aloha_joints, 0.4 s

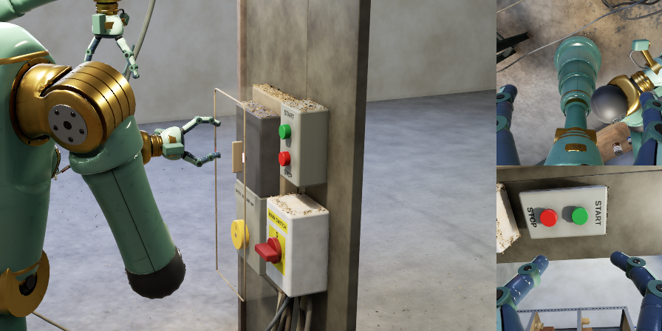R joints 16 12 -37 122 -70 -93 56, 394 -173 1158, 71 -71 -1, 0 -1 100, 44, tips 0 -28 97, 0 27 97. L joints 105 20 -77 95 -75 106 -12, 358 8 1269, 0 0 -100, 0 -100 0, 83, tips 0 50 96, 0 -49 97. Torso joints 530. Camera -836 -761 1549, 88 37 -31, 39 -92 0
[1.840, 0.349, -1.344, 1.651, -1.307, 1.855, -0.203, 1.00, 0.000, 0.050, 0.096, 0.000, -0.049, 0.097, 0.273, 0.209, -0.653, 2.122, -1.215, -1.616, 0.982, 0.53, 0.000, -0.028, 0.097, 0.000, 0.027, 0.097, 0.530]

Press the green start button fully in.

done
